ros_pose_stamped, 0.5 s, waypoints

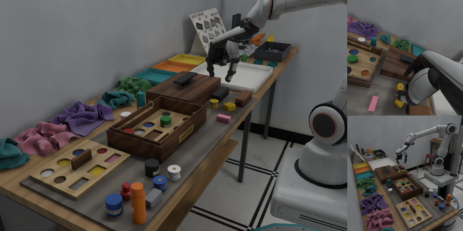R 464 -173 166, 4 10 -99, 95 -33 1, 32, tips 21 30 177, 21 104 178, 9 62 105, -14 57 94, -30 56 84. Camera 150 904 536, 38 -81 -44, -90 -43 1
pose: {position: {x: 0.4636, y: -0.1726, z: 0.1661}, orientation: {x: -0.813, y: -0.579, z: -0.047, w: 0.029}}
gripper: {position: 0.0320}
thumb: {thumb_x: 0.0211, thumb_y: 0.0297, thumb_z: 0.1767}
index: {index_x: 0.0210, index_y: 0.1039, index_z: 0.1780}
middle: {middle_x: 0.0088, middle_y: 0.0621, middle_z: 0.1053}
ring: {ring_x: -0.0137, ring_y: 0.0574, ring_z: 0.0937}
little: {little_x: -0.0305, little_y: 0.0558, little_z: 0.0842}

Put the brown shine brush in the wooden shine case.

pose: {position: {x: 0.4049, y: -0.3002, z: 0.1432}, orientation: {x: -0.744, y: -0.668, z: -0.004, w: 0.003}}
thumb: {thumb_x: 0.0212, thumb_y: 0.0294, thumb_z: 0.1767}
index: {index_x: 0.0208, index_y: 0.1040, index_z: 0.1779}
middle: {middle_x: 0.0084, middle_y: 0.0613, middle_z: 0.1049}
ring: {ring_x: -0.0137, ring_y: 0.0575, ring_z: 0.0938}
little: {little_x: -0.0303, little_y: 0.0558, little_z: 0.0842}
